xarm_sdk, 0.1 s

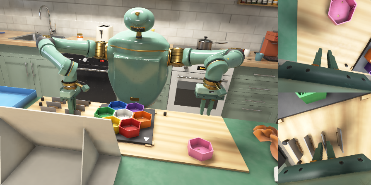R 513 -252 42, 0 1 -100, 100 0 0, 14. L 513 358 116, 0 0 -100, 1 -100 0, 18. Base. Camera 1271 144 531, -90 -9 -42, -13 99 6
right.set_servo_cartesian([513.0, -251.7, 41.9, 180.0, -0.3, 90.2])
right.set_gripper_position(108)
left.set_servo_cartesian([513.0, 358.1, 116.5, -179.7, -0.1, 0.7])
left.set_gripper_position(139)
base.move(0.0, 0.0, 0.0)

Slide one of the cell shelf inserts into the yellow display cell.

right.set_servo_cartesian([513.6, -251.7, 41.3, 180.0, -0.3, 90.7])
right.set_gripper_position(0)
left.set_servo_cartesian([513.0, 358.1, 116.3, -179.7, -0.1, 0.7])
base.move(0.1, 0.0, 0.0)
